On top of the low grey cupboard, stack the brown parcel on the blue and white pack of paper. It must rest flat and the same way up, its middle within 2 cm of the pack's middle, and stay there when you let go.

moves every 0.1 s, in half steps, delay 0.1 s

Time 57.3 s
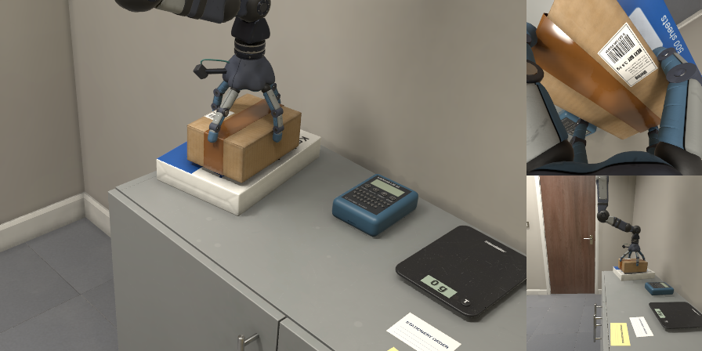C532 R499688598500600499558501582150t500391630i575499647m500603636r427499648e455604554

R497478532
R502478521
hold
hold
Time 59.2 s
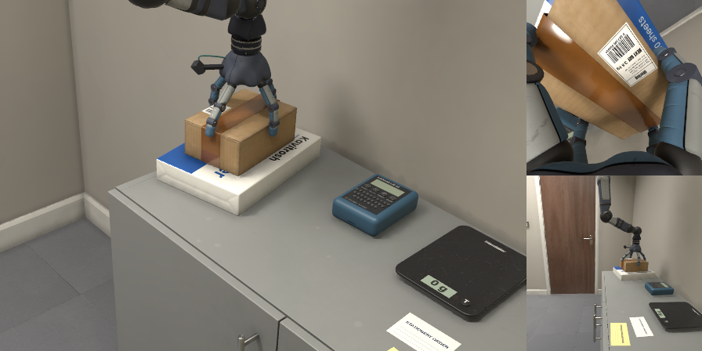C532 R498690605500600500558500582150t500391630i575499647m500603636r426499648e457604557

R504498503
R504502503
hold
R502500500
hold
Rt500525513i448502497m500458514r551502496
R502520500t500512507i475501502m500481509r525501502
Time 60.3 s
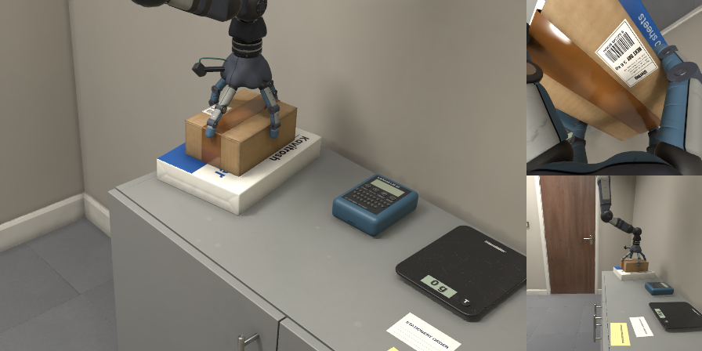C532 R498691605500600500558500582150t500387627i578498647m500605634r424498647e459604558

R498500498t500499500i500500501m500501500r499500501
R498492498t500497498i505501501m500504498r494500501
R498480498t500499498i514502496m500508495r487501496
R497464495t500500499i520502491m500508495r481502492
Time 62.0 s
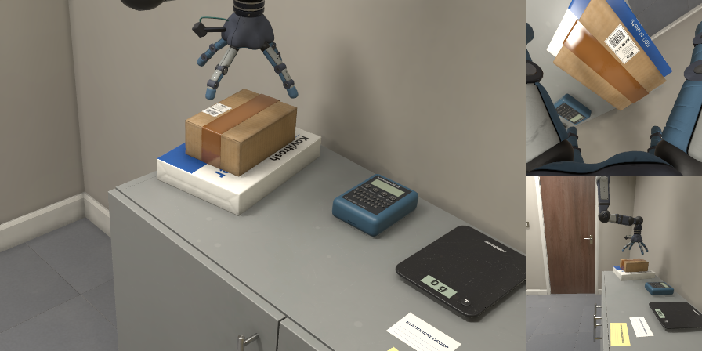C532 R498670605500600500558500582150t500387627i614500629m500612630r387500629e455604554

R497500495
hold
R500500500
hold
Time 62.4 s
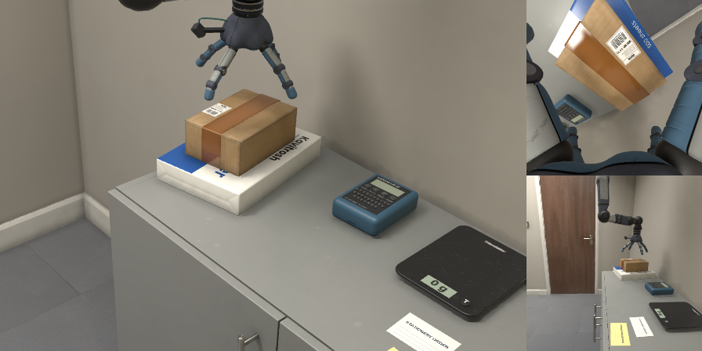C532 R498670604500600500558500582150t500387627i614500629m500612630r387500629e455604553

hold
hold
hold
hold
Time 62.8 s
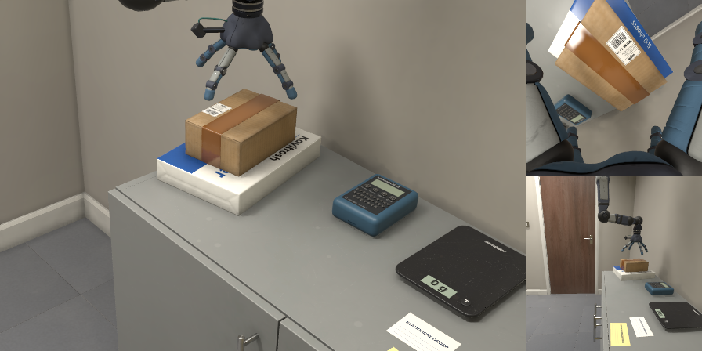C532 R498670604500600500558500582150t500387627i614500629m500612630r387500629e455604553

hold
hold
hold
hold
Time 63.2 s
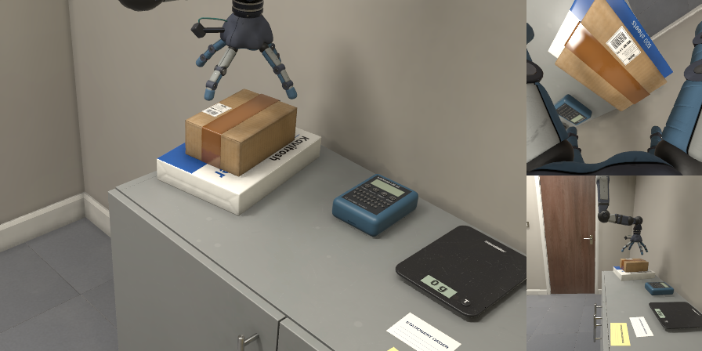C532 R498670604500600500558500582150t500387627i614500629m500612630r387500629e455604553

done
